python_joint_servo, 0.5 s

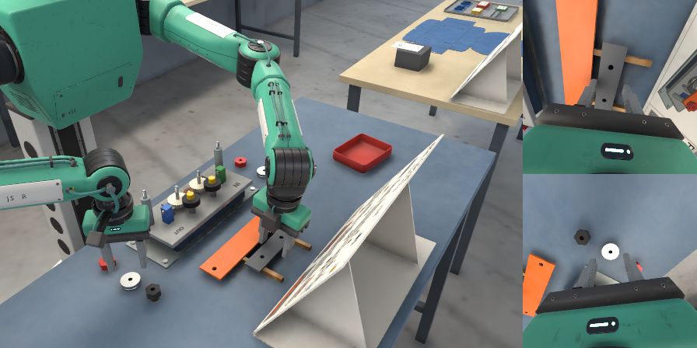R joints 85 56 -97 115 82 -81 -74, 515 -263 60, 1 0 -100, -72 -70 0, 50. L joints 81 0 -92 48 91 -87 -42, 701 -29 30, -14 0 -99, 99 1 -14, 49. Torso joints 643. Base. Camera 1102 -624 713, -48 66 -57, 81 59 -1
right.servo_j([1.478, 0.969, -1.685, 2.010, 1.431, -1.420, -1.284])
right.gripper.move(0.050)
left.servo_j([1.415, 0.007, -1.609, 0.836, 1.583, -1.524, -0.730])
left.gripper.move(0.049)
torso.move(0.643)
base.move(0.000, 0.000, 0.000)

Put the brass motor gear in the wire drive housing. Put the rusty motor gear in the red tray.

right.servo_j([1.478, 0.970, -1.685, 2.010, 1.431, -1.420, -1.285])
left.servo_j([1.450, 0.067, -1.626, 1.005, 1.501, -1.459, -0.613])
